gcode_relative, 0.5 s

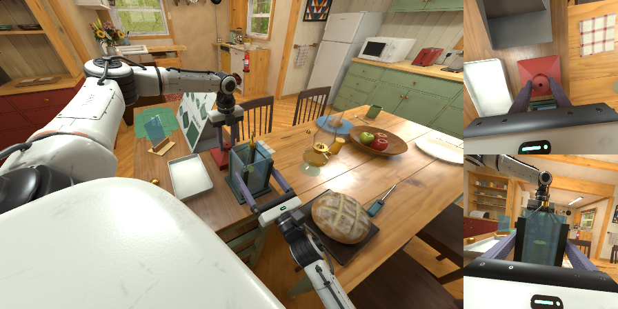R 439 259 110, 33 93 17, 94 -33 0, 112. L 495 450 84, 0 0 -100, 95 -32 0, 46. Base. Head 45 41. Camera 130 59 502, 53 53 -66, 70 -71 0

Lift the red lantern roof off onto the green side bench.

T1 G91 G1 X0.0 Y0.0 Z0.0 A0.0 B0.0 C0.0 S104.9
T2 G91 G1 X0.2 Y0.1 Z-7.9 A0.0 B0.0 C0.0 S36.3
